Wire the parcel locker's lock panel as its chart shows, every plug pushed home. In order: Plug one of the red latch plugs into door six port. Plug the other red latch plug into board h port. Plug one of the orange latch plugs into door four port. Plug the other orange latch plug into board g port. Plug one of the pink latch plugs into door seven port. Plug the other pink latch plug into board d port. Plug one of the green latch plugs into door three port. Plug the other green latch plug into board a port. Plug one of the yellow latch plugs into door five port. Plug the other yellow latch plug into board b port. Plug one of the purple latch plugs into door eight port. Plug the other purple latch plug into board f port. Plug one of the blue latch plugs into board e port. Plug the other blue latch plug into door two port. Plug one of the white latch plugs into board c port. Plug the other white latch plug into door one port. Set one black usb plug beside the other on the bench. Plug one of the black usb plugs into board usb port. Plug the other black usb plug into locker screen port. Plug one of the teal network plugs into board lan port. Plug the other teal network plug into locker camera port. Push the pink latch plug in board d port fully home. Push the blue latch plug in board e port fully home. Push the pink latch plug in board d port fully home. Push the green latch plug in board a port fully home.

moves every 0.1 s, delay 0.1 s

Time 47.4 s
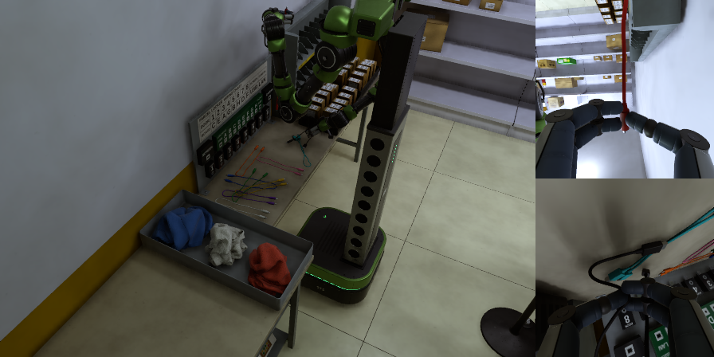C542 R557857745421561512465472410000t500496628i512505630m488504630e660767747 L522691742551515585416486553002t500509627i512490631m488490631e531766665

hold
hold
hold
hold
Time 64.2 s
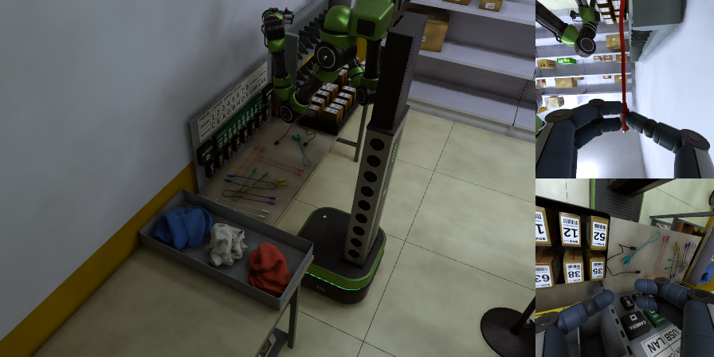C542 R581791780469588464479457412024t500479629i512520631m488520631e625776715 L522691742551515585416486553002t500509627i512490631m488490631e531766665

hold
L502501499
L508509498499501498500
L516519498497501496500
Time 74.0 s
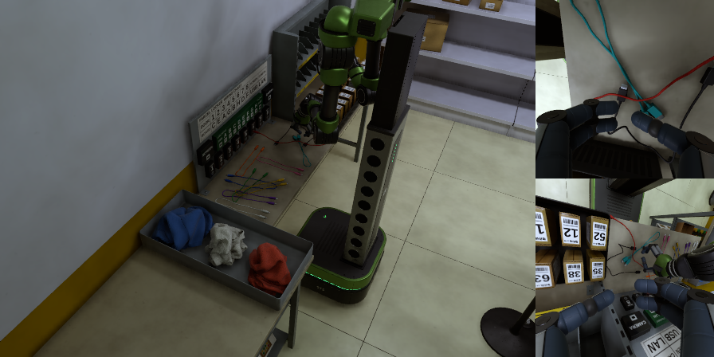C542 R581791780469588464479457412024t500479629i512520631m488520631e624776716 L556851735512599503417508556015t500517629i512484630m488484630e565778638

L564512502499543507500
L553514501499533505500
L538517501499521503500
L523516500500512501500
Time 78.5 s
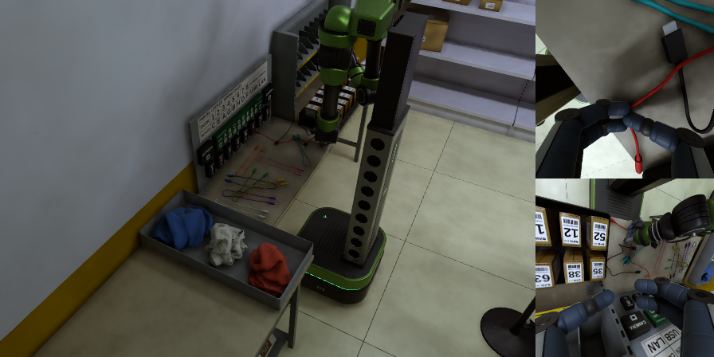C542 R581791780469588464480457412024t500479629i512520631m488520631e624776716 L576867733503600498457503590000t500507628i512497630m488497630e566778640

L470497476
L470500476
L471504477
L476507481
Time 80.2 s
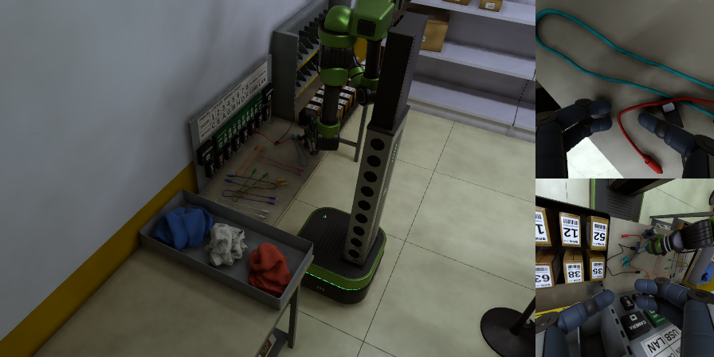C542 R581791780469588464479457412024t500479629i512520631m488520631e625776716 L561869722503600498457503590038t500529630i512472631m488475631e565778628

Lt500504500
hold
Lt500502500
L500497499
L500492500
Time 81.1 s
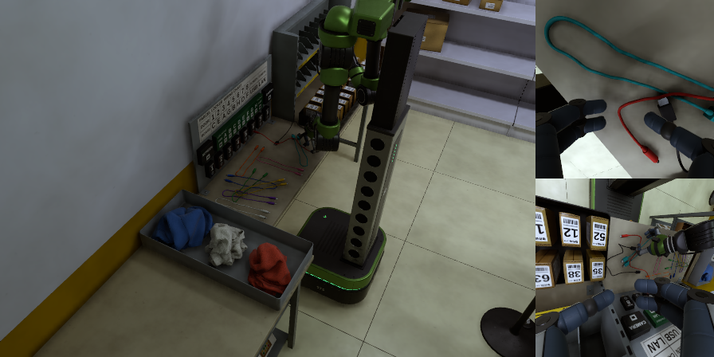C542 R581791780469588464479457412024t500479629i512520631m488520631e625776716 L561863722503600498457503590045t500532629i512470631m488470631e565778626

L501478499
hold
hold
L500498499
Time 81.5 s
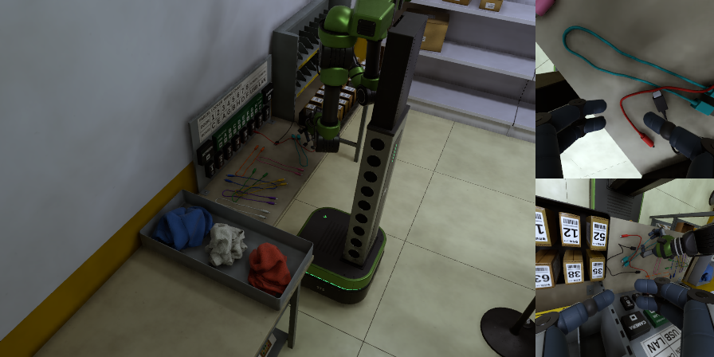C542 R581791780469588464479457412024t500479629i512520631m488520631e625776716 L561858722503600498457503590044t500531629i512470631m488470631e565777624

hold
hold
L502490503500499499500t500496500i500505500m500504500
L505482507500496498500t500489500i500511500m500511500
L511483517500485496500t500497499i500503499m500502499
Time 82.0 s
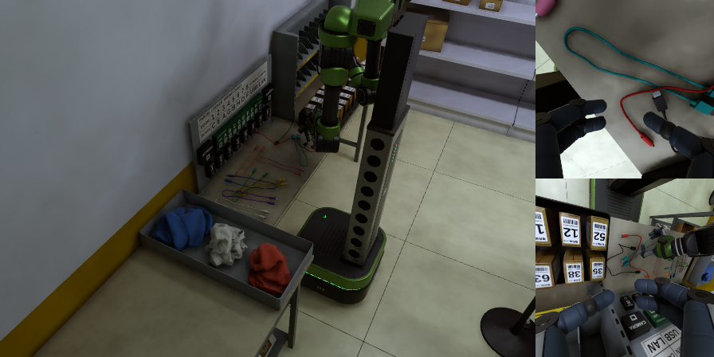C542 R581791780469588464479457412024t500479629i512520631m488520631e625776716 L561856722504600498456503590041t500529629i512472631m488472631e565777624

L517490525500472494500t500498500i500503500m500502500
L521497531501459493500t500499500i500501500m500501500
L522502533502452494500t500494498i500505499m500505499
L522505533504452497500t500497500i500503500m500503500
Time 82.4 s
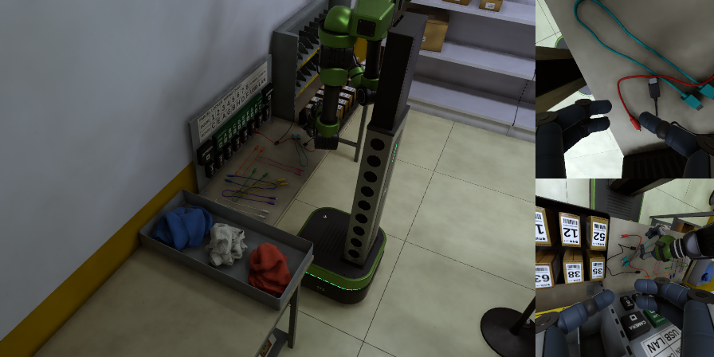C542 R581791780469588464479457412024t500479629i512520631m488520631e625776716 L568853732512599501425508566029t500524629i512478631m488477630e565778635

L521508531505457501500t500498500
L518513525504468503500t500495499i500504499m500504499
L513516517503480503500t500499500i500501500m500501500
L507513509t500495498i500504498m500504499
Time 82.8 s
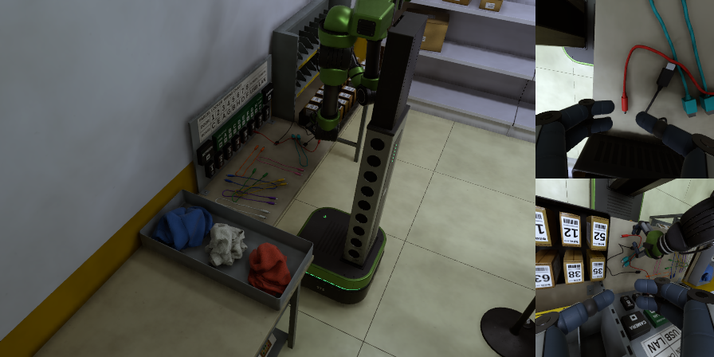C542 R581791780469588464479457412024t500479629i512520631m488520631e625776716 L573857740508599509406505534022t500520628i512481630m488480630e568777649

Lt500500501i500501500m500500501
L501503500t500501502i500500501
Lt500502502m500500501
Li500499501
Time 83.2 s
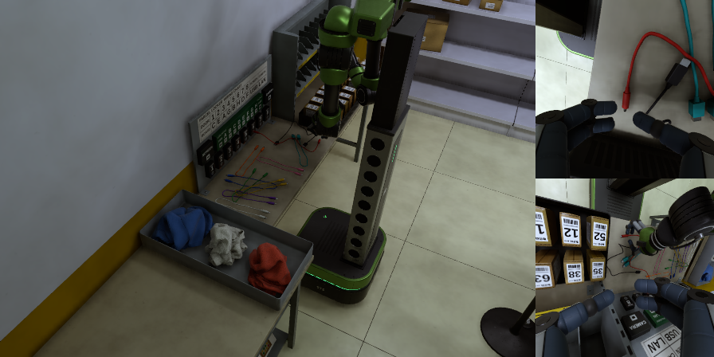C542 R581791780469588464479457412024t500479629i512520631m488520631e625776716 L574859742507599511404503529021t500519629i512482630m488481630e569776651

hold
L500504499
L499512497
L499519496
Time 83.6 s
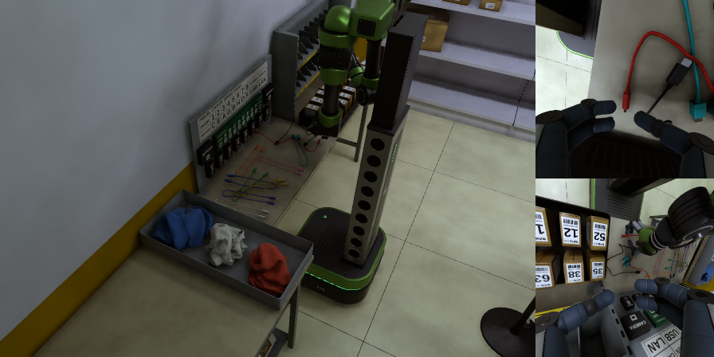C542 R581791780469588464479457412024t500479629i512520631m488520631e625776716 L574861742507599511404504529021t500520630i512481631m488481631e569776651

L499522496
L499521497
L500518497500500500500
L500514498
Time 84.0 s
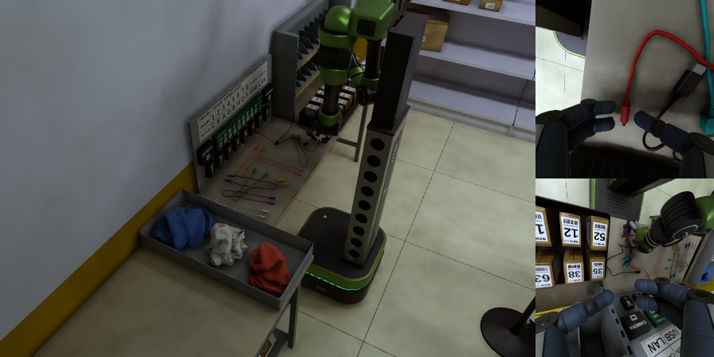C542 R581791780469588464479457412024t500479629i512520631m488520631e625776716 L574868741507599511404504529021t500520630i512481631m488481631e569776653

L500510499
hold
Lt500497501i500504500m500504500
L501505498i500505500m500505500
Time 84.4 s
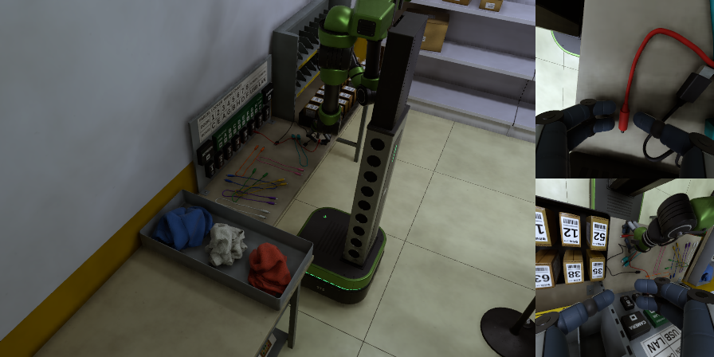C542 R581791780469588464480457412024t500479629i512520631m488520631e625776716 L574869741507599511404503529020t500518628i512482630m488482631e570776654

Lm500505500
Lt500497502i500504501m500505500
Lt500497502i500504501m500505500
Li500504501m500505500
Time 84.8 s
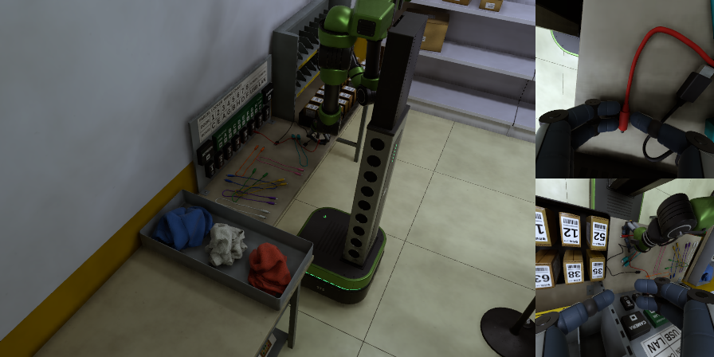C542 R581791780469588464479457412024t500479629i512520631m488520631e625776716 L574869741507599511404503529009t500514628i512487630m488488631e570776655

Lt500497502i500504501m500505500
Lt500501501i500500501m500501499
Lt500497499i500502499m500503498
Lt500493495i500505496m500507495
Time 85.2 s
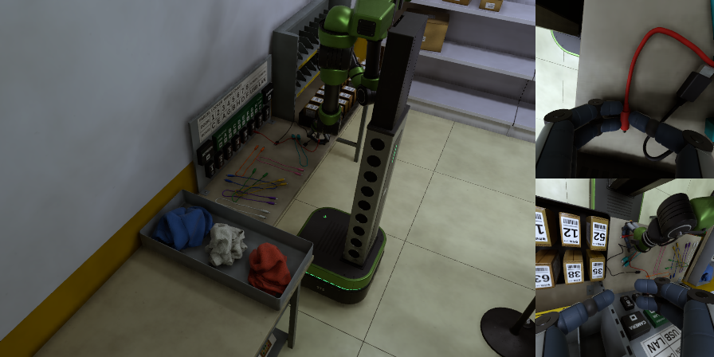C542 R581791780469588464479457412024t500479629i512520631m488520631e625776716 L574869741507599511404503529007t500513628i512489630m488489631e570776654

Lt500490494i500507496m500509495
hold
Lt500492496
hold
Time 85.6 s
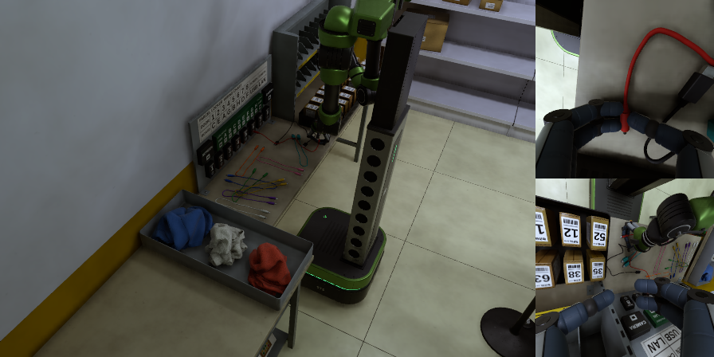C542 R581791780469588464479457412024t500479629i512520631m488520631e625776716 L574870741507599511404504529004t500511626i512490628m488490630e570776655

hold
L500501499
L500499500
L500498500
L501496500
L501493500t500493497m500507496
L501491499t500495498i500505498m500506497
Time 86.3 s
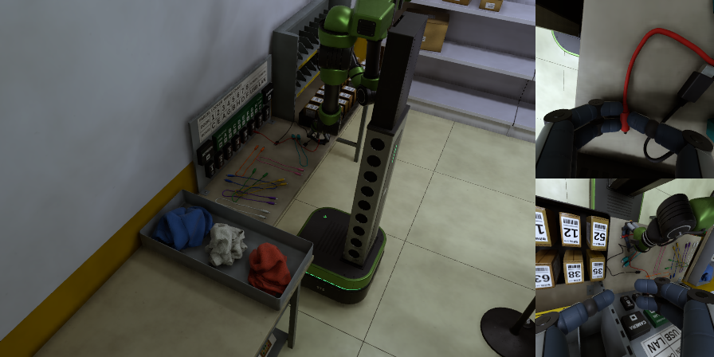C542 R581791780469588464479457412024t500479629i512520631m488520631e624776716 L574869742507599511404504529004t500511626i512490629m488490630e570776654

L500492498
hold
hold
hold
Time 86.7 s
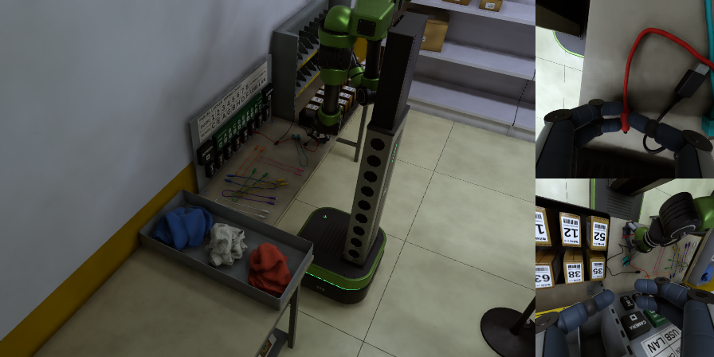C542 R581791780469588464479457412024t500479629i512520631m488520631e624776716 L574867741507599511404504529004t500512627i512490630m488491630e569776653

hold
L500490500
L498480499500499500500
L491468499502496499500
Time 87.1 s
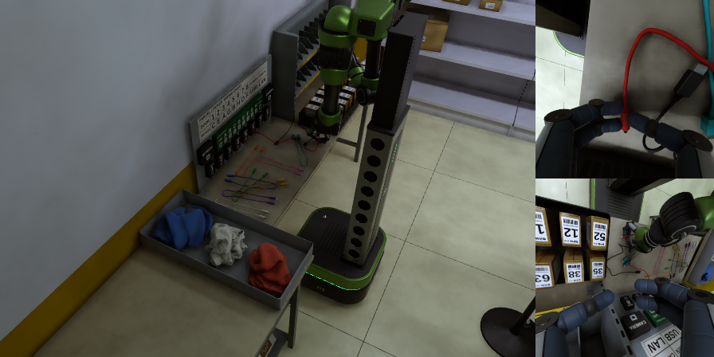C542 R581791780469588464479457412024t500479629i512520631m488520631e624776716 L574865741507599511404504529004t500512627i512490630m488491630e569776652

L480461497504492499500
L463458496505484498500
L448458495505475497500t500493496i500506497m500507496
L437459495504467496500t500492496i500507497
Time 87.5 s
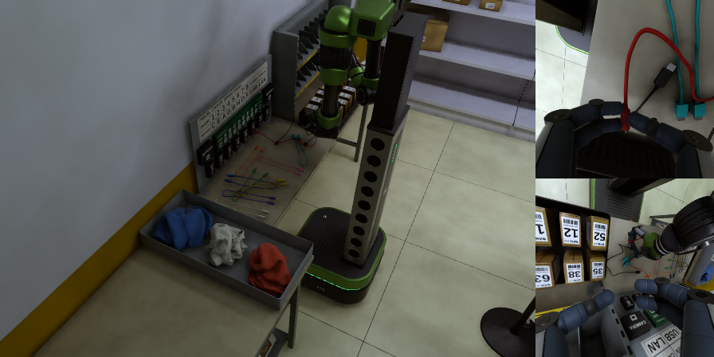C542 R581791780469588464480457412024t500479629i512520631m488520631e624776716 L564851741507598517401505514004t500512627i512490630m488491630e566777646

L432461495502463496500t500491495i500508496m500508495
L429462495501460495500
L428462496500458495500t500491495m500509495
L428462496499458495500
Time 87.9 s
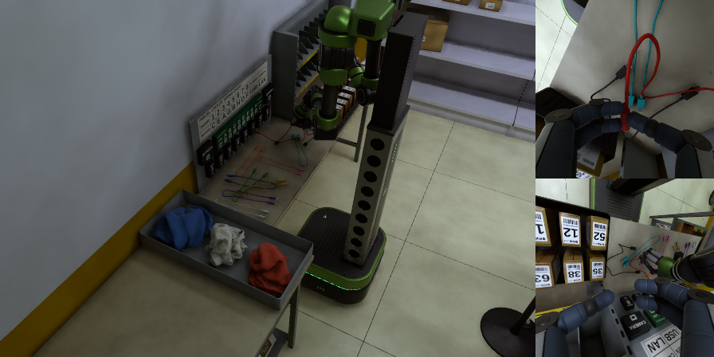C542 R581791780469588464479457412024t500479629i512520631m488520631e624776716 L541839740505598521405511471004t500511627i512490630m488491630e564777647

L427462496498459495500
L427464496498461495500
L428466498498464495500
L434472501497470496500
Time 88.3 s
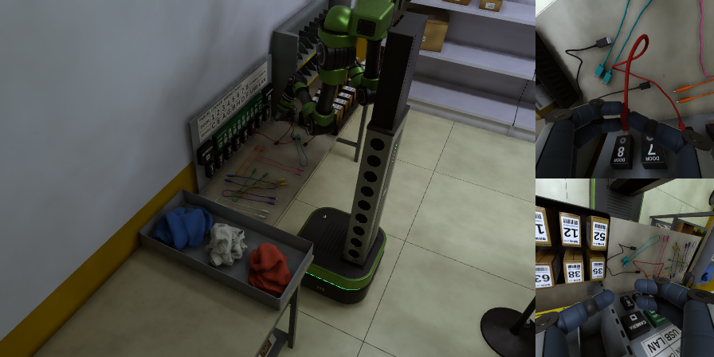C542 R581791780469588464479457412024t500479629i512520631m488520631e625776716 L517827739502598521428516433004t500511627i512490630m488491630e557775657

L441480504496478496500
L453490507497486498500
L465498509t500494497i500506497m500506497
L479501507
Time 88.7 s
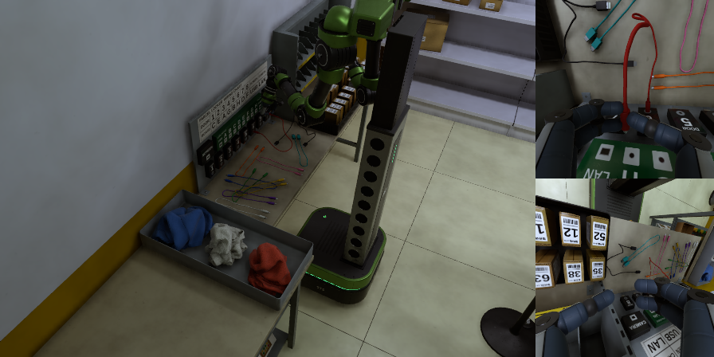C542 R581791780469588464479457412024t500479629i512520631m488520631e625776715 L500823741501598518443516419004t500511627i512490630m488491630e548770668

hold
Lt500494497
hold
hold
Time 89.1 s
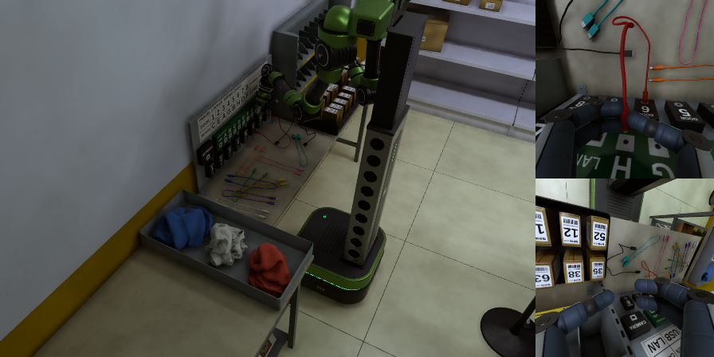C542 R581791780469588464479457412024t500479629i512520631m488520631e625776715 L497823742501598518444516419004t500511627i512490630m488491630e547769670

hold
hold
hold
hold
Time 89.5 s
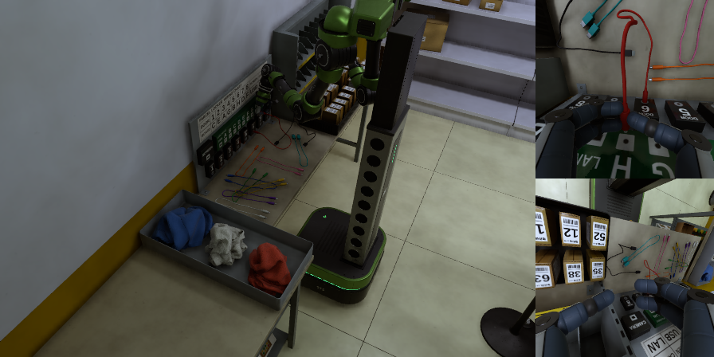C542 R581791780469588464479457412024t500479629i512520631m488520631e625776715 L497823742501598518444516419004t500511627i512490630m488491630e547769670

hold
hold
L499498499
L498497500
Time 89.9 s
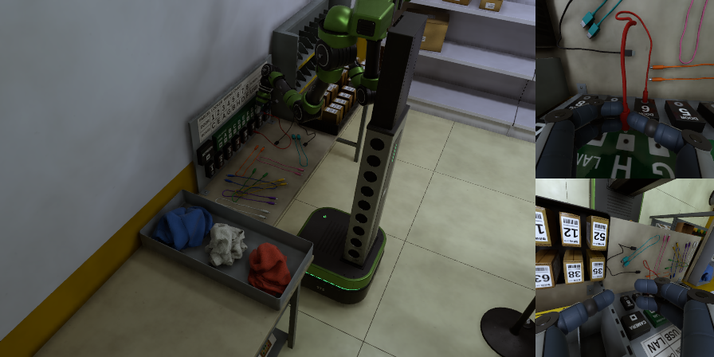C542 R581791780469588464479457412024t500479629i512520631m488520631e625776715 L497823742501598518444516419004t500511627i512490630m488491630e547769670

L497496500
L497497500
L497498500
L496499501
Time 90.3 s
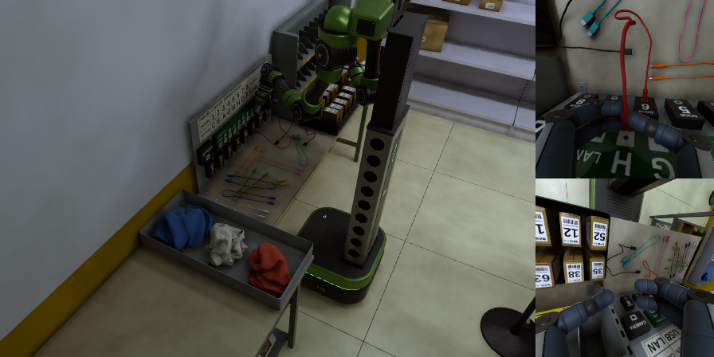C542 R581791780469588464479457412024t500479629i512520631m488520631e625776715 L496822743501598518444516419004t500511627i512490630m488491630e546769670

L495499501
L495499502
L495499502500500501500
L494499503
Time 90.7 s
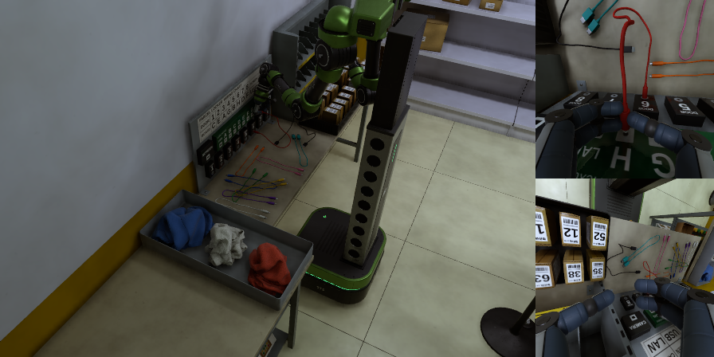C542 R581791780469588464479457412024t500479629i512520631m488520631e625776715 L494822744501598518444515419004t500511627i512490630m488491630e545768672

L493499503
L492499503t500493497m500507497
L491499504t500492496i500507496m500508496
L490499504t500491495i500508496m500509495
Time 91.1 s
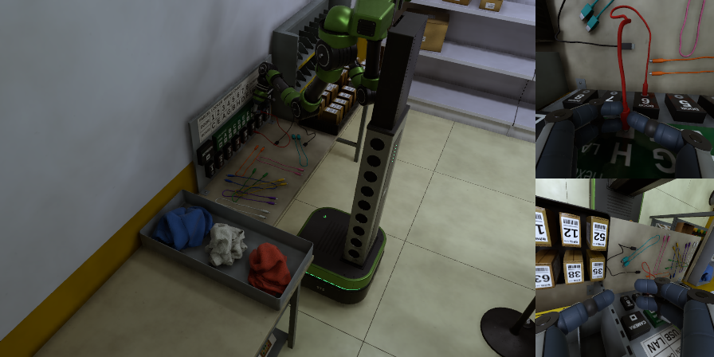C542 R582791780469588464480457412024t500479629i512520631m488520631e625776715 L493822744500598518444515419004t500511627i512490630m488491631e544767673

L490499504
L490499504i500509495
L493500503
L496499501
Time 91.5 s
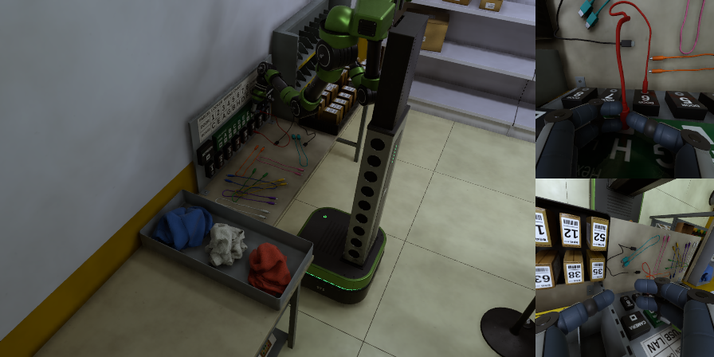C542 R582791780469588464480457412024t500479629i512520631m488520631e625776716 L492822745500598518443515419003t500510627i512489630m488491631e543766674

L500498499
L503498497
hold
L501499499
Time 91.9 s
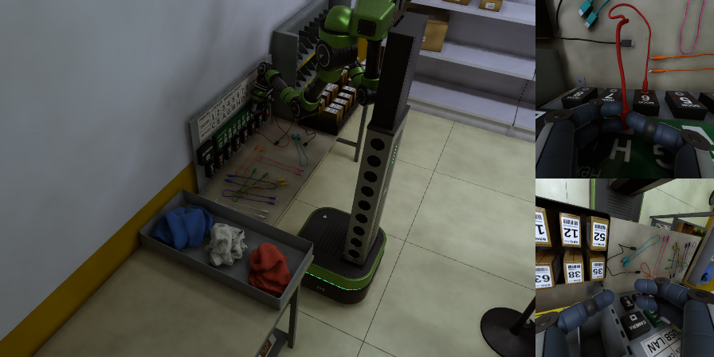C542 R581791780469588464479457412024t500479629i512520631m488520631e624776716 L492822745500598518444515419003t500510627i512490630m488491631e544767673

Lt500495498i500506497m500507496
Lt500494497i500507497
Lt500495498i500506497
Lt500495497
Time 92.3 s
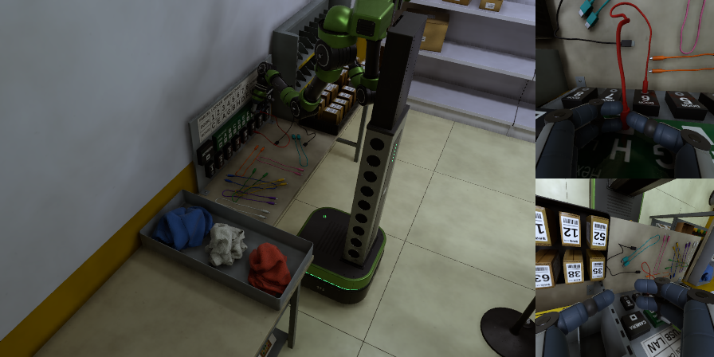C542 R581791780469588464480457412024t500479629i512520631m488520631e624776715 L492822745500598518444515419003t500510627i512490631m488491631e544767673

hold
Lm500506496
Lt500497498i500503498m500503498
Lt500500501i500501500m500500501
Lt500501500i500498500m500498500
Lt500503500i500497500m500497500
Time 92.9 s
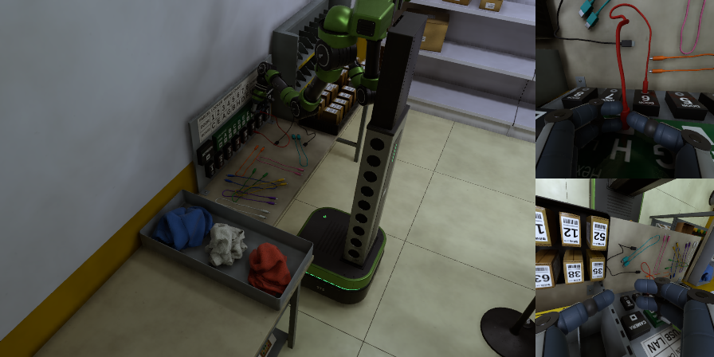C542 R581791780469588464479457412024t500479629i512520631m488520631e625776715 L492822745500598518444515419005t500511628i512489631m488490631e544767673

Lt500504499i500496499m500496499
Lt500508501i500493500m500491500
Lm500493500
Lt500504502
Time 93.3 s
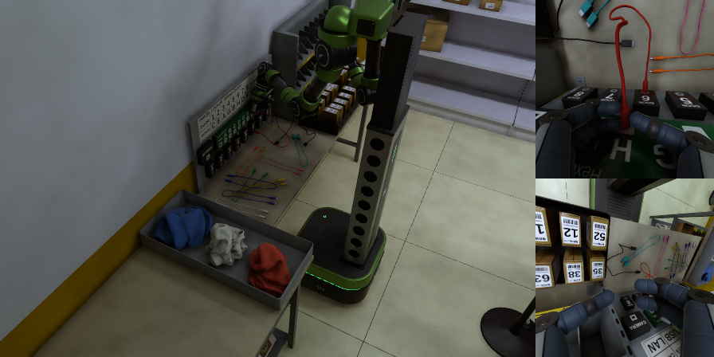C542 R581791780469588464479457412024t500479629i512520631m488520631e625776715 L492822745500598518444515419018t500518628i512483631m488483631e544767673

hold
hold
L501494498
L503484497t500501500
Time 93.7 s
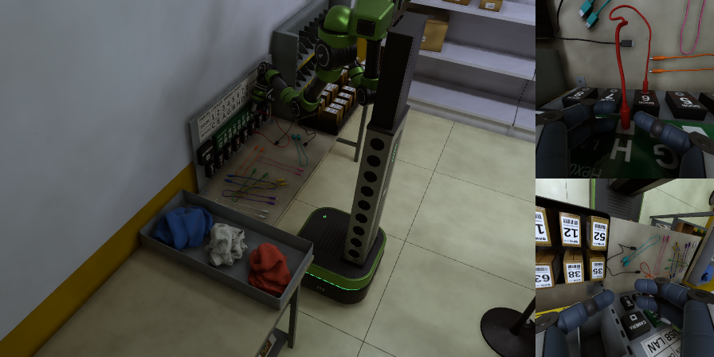C542 R581791780469588464479457412024t500479629i512520631m488520631e625776715 L492822745500598518444515419021t500520629i512481631m488481631e544767673

L509477490503503501500
L520476477508509502500
L526484459512519504500
L526496441514530505500
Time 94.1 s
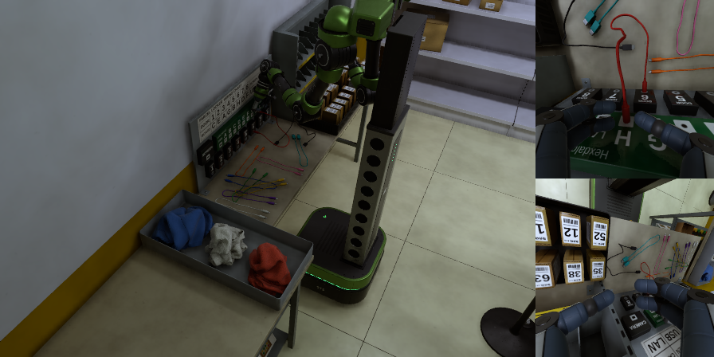C542 R581791780469588464480457412024t500479629i512520631m488520631e625776715 L498815737500596527433520428022t500520629i512481631m488481631e549772664

L520510431512540506500
L513525430507547507500
L506539444502550509500
L499553465498551510500
